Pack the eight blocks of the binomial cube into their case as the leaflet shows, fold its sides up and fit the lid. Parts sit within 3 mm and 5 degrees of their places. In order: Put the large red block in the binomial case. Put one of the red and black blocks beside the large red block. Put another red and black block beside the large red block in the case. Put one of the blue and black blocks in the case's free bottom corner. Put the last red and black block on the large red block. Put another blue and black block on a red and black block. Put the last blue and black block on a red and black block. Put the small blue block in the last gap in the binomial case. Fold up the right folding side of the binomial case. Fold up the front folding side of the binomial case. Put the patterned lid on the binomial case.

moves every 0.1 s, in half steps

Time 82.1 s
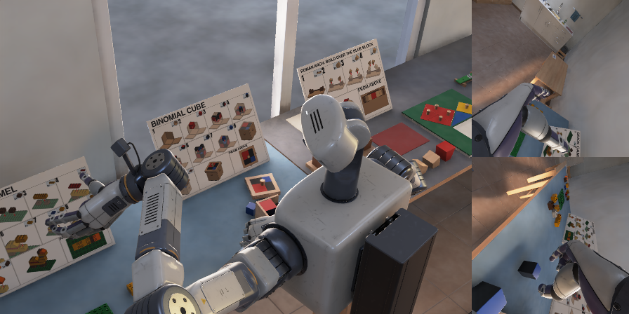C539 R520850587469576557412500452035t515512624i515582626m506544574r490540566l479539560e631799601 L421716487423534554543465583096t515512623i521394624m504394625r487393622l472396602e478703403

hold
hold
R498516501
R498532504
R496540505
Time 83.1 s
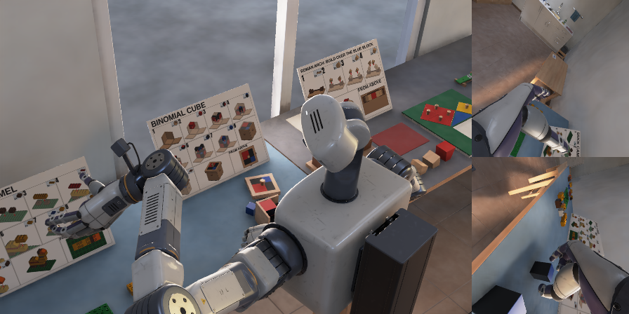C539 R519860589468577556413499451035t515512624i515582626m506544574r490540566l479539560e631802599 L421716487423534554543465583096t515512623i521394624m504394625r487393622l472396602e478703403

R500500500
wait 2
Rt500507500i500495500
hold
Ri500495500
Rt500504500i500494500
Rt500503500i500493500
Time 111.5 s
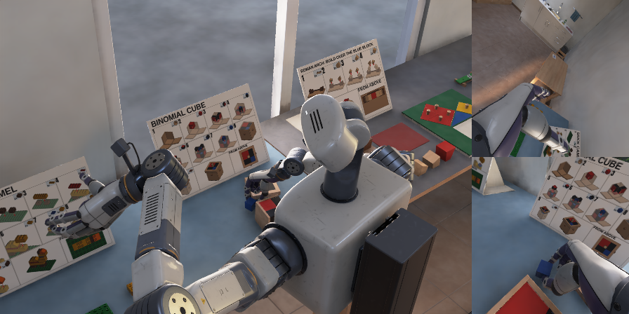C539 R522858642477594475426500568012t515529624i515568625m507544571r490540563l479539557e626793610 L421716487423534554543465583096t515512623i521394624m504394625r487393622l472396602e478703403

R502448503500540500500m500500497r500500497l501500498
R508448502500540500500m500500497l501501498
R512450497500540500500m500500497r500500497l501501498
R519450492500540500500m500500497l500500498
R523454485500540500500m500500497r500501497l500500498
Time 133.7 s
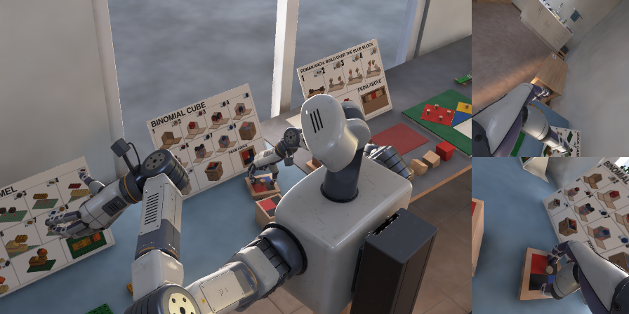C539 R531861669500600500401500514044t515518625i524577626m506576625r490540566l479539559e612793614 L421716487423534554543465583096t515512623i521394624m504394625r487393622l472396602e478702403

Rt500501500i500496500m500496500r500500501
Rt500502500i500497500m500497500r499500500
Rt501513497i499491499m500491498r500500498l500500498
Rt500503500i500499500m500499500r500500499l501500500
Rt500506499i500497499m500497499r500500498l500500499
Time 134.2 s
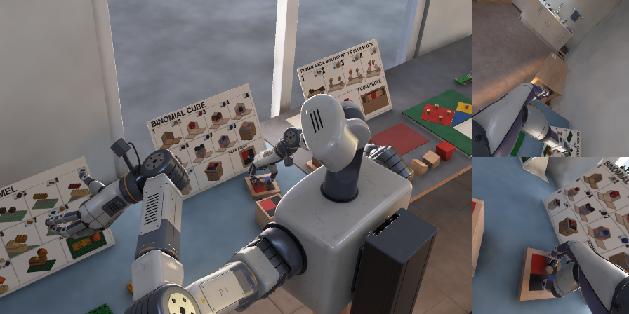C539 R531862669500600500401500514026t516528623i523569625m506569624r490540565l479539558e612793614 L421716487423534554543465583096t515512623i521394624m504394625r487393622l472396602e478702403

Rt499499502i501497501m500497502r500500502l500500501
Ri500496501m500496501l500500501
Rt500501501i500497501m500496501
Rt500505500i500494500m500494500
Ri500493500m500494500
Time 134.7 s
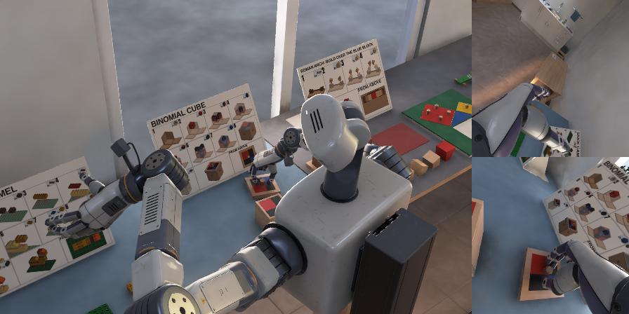C539 R531862669500600500401500514022t515528625i524565626m506565626r490540566l479539559e612793614 L421716487423534554543465583096t515512623i521394624m504394625r487393622l472396602e478703403

Rt500505500i500493500m500494500
Rt500505500i500493500m500494500
Rt500504500i500493500m500494500
Rt500500499i500498499m500494499
Rt500505498i499496498m500498498r500500499
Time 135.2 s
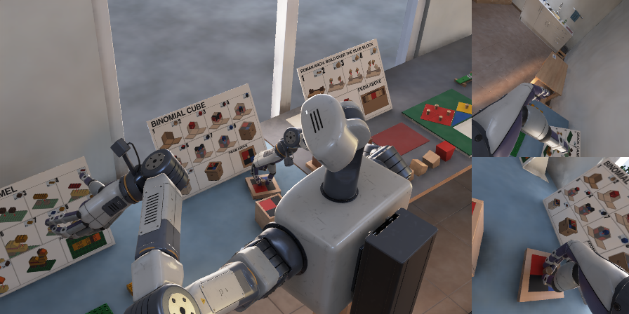C539 R531862669500600500401500514010t515532625i524557626m506557626r490540566l479539559e612793614 L421716487423534554543465583096t515512623i521394624m504394625r487393622l472396602e478703403

Rt501511497i499495498m500497498r500500497l500500498
Rt501516496i499494498m500496498l501500497
Rm499495498r500500497
Ri498492497m499494497r500500497l501501497
R500496500500502500500r500500497
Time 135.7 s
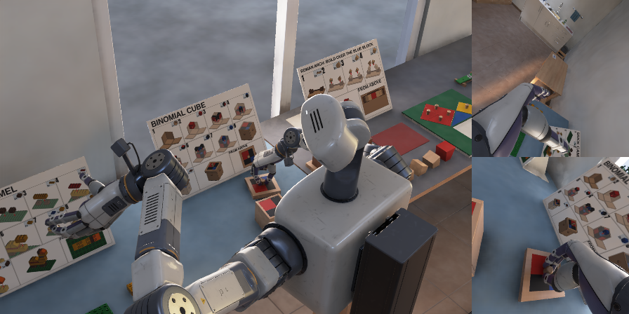C539 R531862669500600500401500514006t515535624i525557626m506557625r490540563l479539556e612793614 L421716487423534554543465583096t515512623i521394624m504394625r487393622l472396602e478703403

R499486498500516500500r500500497l500500498
R501474497500532500500r500500497l500500498
R502458492500540500500
R503446483500542500500t502512496r500501497l500501498
R505434471500542500500
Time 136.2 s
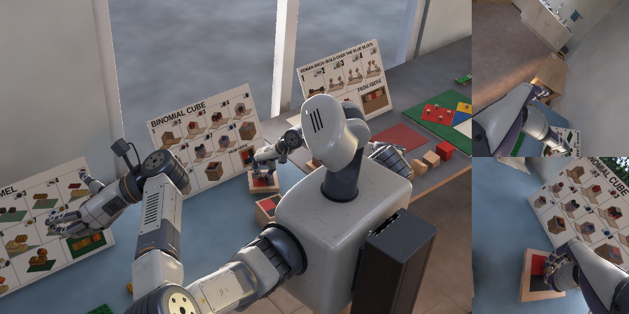C539 R531854668500600501408500538006t515535624i524557626m506556625r490540559l479540553e620789614 L421716487423534554543465583096t515512623i521394624m504394625r487393622l472396602e478703403

R507430460500542500500
R509430448500542500500r500501499l500501499
R509434441498542501500
R509442434498540501500
R511446430497542499500r499501499l500501499
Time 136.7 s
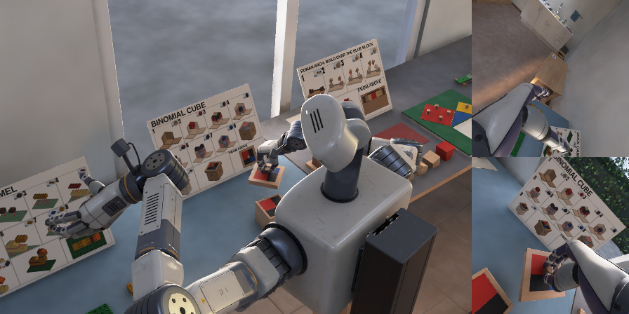C539 R533838656500600501425499566006t515535624i524557626m506556625r490541557l478541552e631785612 L421716487423534554543465583096t515512623i521394624m504394625r487393622l472396602e478703403

R513454425499542498500
R513462422499542498500
R514474416499542498500e494520492
R513488415497542499500
R512512420497542499500
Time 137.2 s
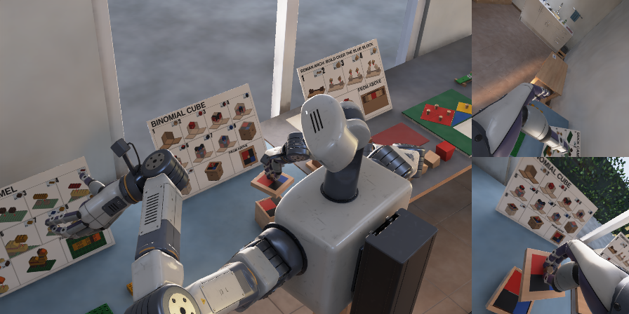C539 R537828634500600501457499590006t515536624i524557626m506556625r490542556l478542551e631789610 L421716487423534554543465583096t515512623i521394624m504394625r487393622l472396602e478703403

R510530431499542498500
R508540454499540498500
R503538476499538498500
R502530492499526498500
R498520497499514498500
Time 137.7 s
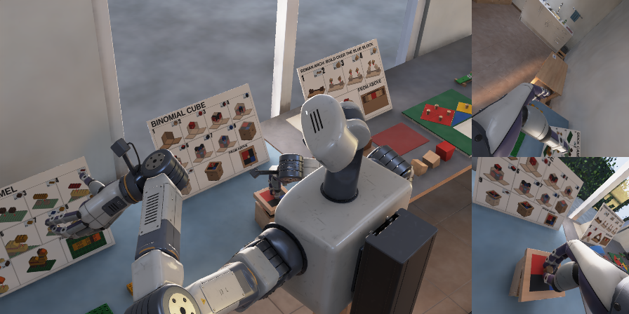C539 R539835624500600501489499599006t515536624i524557626m506556625r490542556l478542551e624800604 L421716487423534554543465583096t515512623i521394624m504394625r487393622l472396602e478703403

R499512498
hold
hold
R500502500
R501506502501502502500
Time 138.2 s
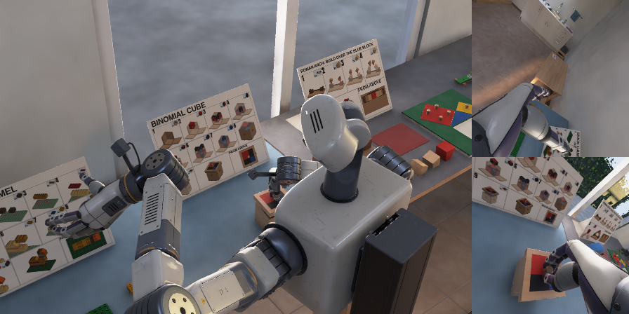C539 R538837624500600500491500600006t515536624i524557626m506556625r490542556l478542551e623802603 L421716487423534554543465583096t515512623i521394624m504394625r487393622l472396602e478703403

R501512502
R502516499504504502500
R502516499
R500514500504502502500
R498512501i498491497m500495498r500501500
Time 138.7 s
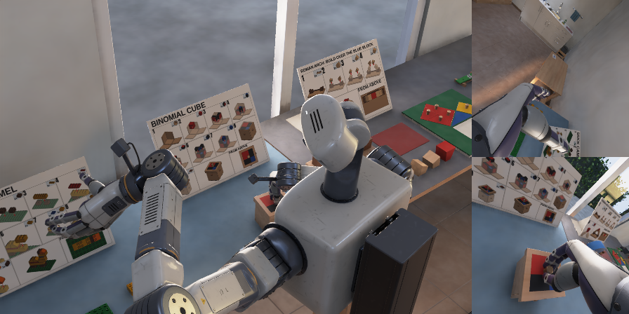C539 R539841624498600503493497600006t515536624i524557626m506556625r490542556l478542551e624803601 L421716487423534554543465583096t515512623i521394624m504394625r487393622l472396602e478703403

R499512498
R500512500
R500514500
R500512500
hold
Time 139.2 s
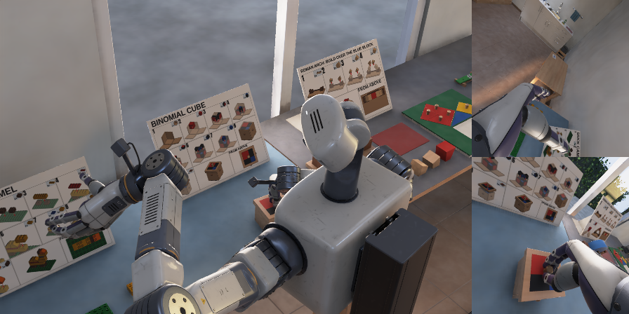C539 R539844624498600503493497600006t515536624i525557626m506556625r490543556l478542551e625803600 L421716487423534554543465583096t515512623i521394624m504394625r487393622l472396602e478703403

R500504500
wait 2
Rt501506498i498495498m500498499
Rt500501500i500499500m500499500
Rt500498500i500502500m500502500
Rt500496500i500504500m500505500
Rt500489500i500511500m500512500r500499502l500499501
Rt500474500i500525499m500526499r500499504l501498505
Rt500469499i500523498m500521500l500498503
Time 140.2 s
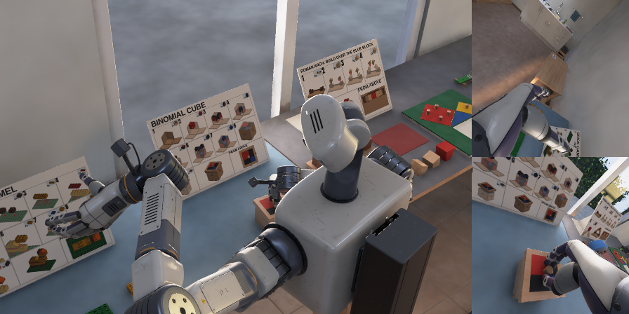C539 R539844624498600503493497600018t515531623i525564626m506564625r490542557l478542551e625803600 L421716487423534554543465583096t515512623i521394624m504394625r487393622l472396602e478703403

Rt500470499i498519498r500499506l501498505
Rt500477498i499505500r500499505l500499504
Ri499499501r500499505l501499504
Rt502495499r500500502
Rt500501501r500500502l501500502
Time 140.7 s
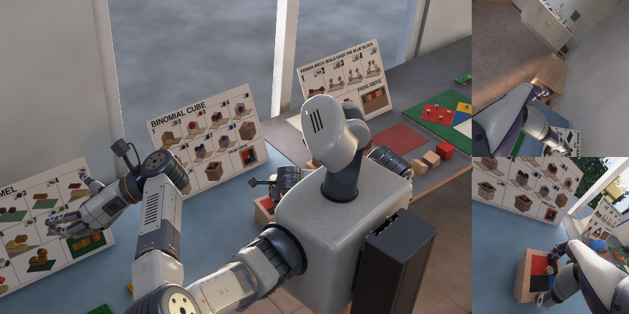C539 R539844624498600503493497600072t516496622i524583625m506582625r490540565l479539559e625804600 L421716487423534554543465583096t515512623i521394624m504394625r487393622l472396602e478703403

R502494499t500509503i500497500m500497500r500500501l500500501
R502482499t500524502i499491499m500491498r500500499l500501499e499492510
R502466499t501537498i499484498m500485496r500500497l501500497e497488514
R502452496t502538494i499484498m500485496
R506444491t499496500i501507501m500507502r500500502l500500502
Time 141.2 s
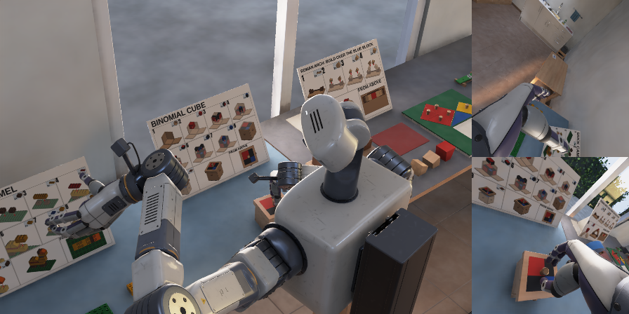C539 R539838623498600503493497600023t517530622i523568624m506568622r490541563l479539557e624802602 L421716487423534554543465583096t515512623i521394624m504394625r487393622l472396602e478703403

R509442489t498481502i501514502m500513504r500500502l500500502
R513444484r500500502
R516446480r500500501l500500501
R514452481t500497500
R512462485
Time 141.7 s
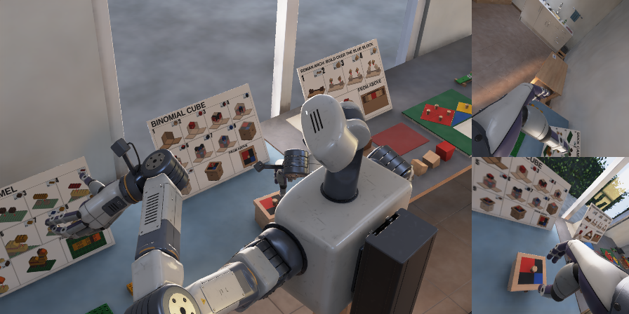C539 R542824619498600503493497600055t515512624i524582626m506581626r490540566l479539560e624800604 L421716487423534554543465583096t515512623i521394624m504394625r487393622l472396602e478703403

R508474490
R502488496
hold
hold
hold
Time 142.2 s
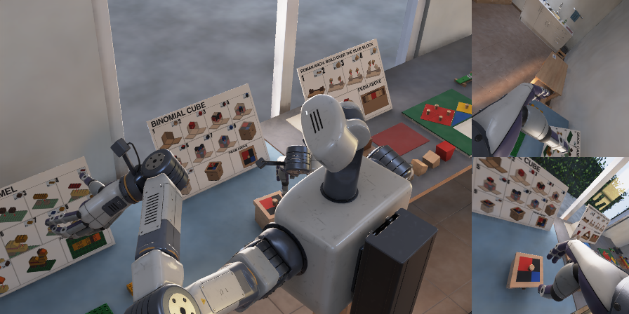C539 R543821618498600503493497600055t515511624i524582626m506581626r490540566l479539560e624799605 L421716487423534554543465583096t515512623i521394624m504394625r487393622l472396602e478703403

hold
hold
hold
hold
hold
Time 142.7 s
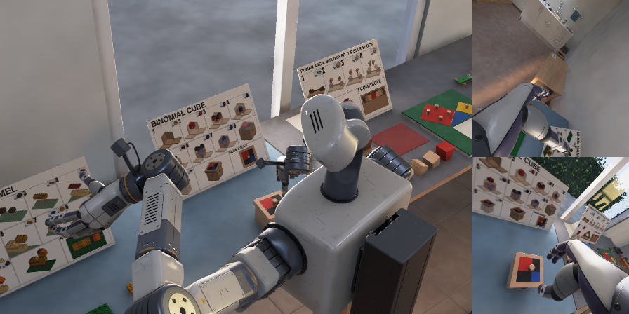C539 R543821618498600503493497600055t515511624i524582626m506581626r490540566l479539560e624799605 L421716487423534554543465583096t515512623i521394624m504394625r487393622l472396602e478703403

hold
hold
hold
hold
hold
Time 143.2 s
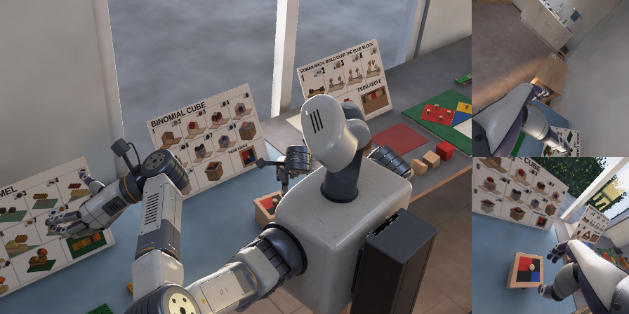C539 R543821618498600503493497600055t515511624i524582626m506581626r490540566l479539560e624799605 L421716487423534554543465583096t515512623i521394624m504394625r487393622l472396602e478703403

done
